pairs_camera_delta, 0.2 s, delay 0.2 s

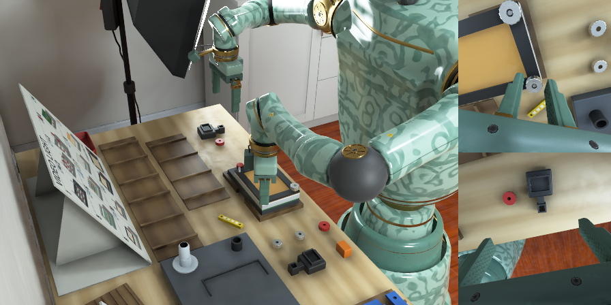R -10 -150 1461, 0 83 56, -44 -51 74, 110. L 79 94 1202, 1 82 57, -5 57 -82, 28. Base. Camera 825, -1 -82 -57

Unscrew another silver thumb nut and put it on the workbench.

R: position x=+0 y=+0 z=+0 | L: position x=+0 y=+0 z=+0 rotation rx=+0.2 ry=+34.7 rz=+23.9 grip=-17 | base forward=+0 left=+0 turn_left=+0.0
